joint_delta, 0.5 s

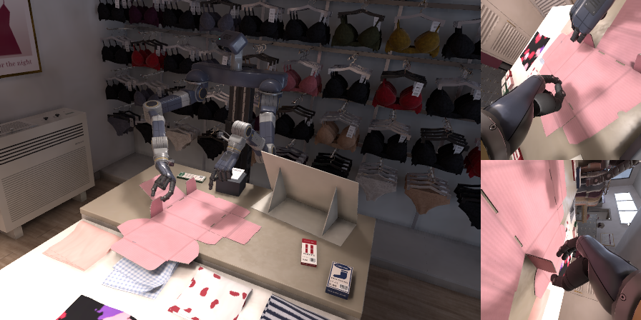R joints 18 78 -95 49 87 -22 -63, 752 -68 86, 69 -16 -71, 22 97 0, 41, tips 15 19 124, 24 74 126, 6 75 125, -10 40 66, -21 39 60. L joints 12 52 -22 76 22 -91 -8, 622 164 136, -4 9 -100, -93 36 7, 0, tips 33 -78 94, 29 -109 121, 6 -40 64, -10 -37 59, -22 -38 55. Torso joints 606. Base. Camera 1813 570 820, -88 -25 -41, -30 95 7

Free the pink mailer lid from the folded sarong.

R454446572390575495333492t500507500i500496500m500497500r500501499l500499499 L500500500500500500500501t500499500i500500500m500500500r500500500l500500500 B500500500
